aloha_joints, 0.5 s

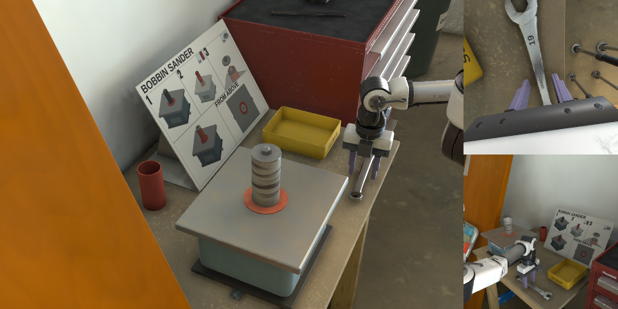R joints 112 82 -105 134 -106 84 -73, 478 -227 21, 0 1 -100, -99 -12 0, 44. Torso joints 604. Base. Camera 250 823 877, 40 -69 -61, -88 -48 -3
[1.957, 1.439, -1.836, 2.343, -1.846, 1.475, -1.278, 0.40, 0.604, 0.000, 0.000, 0.000]

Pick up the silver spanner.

[1.959, 1.428, -1.845, 2.341, -1.861, 1.476, -1.271, 0.40, 0.603, 0.000, 0.000, 0.000]
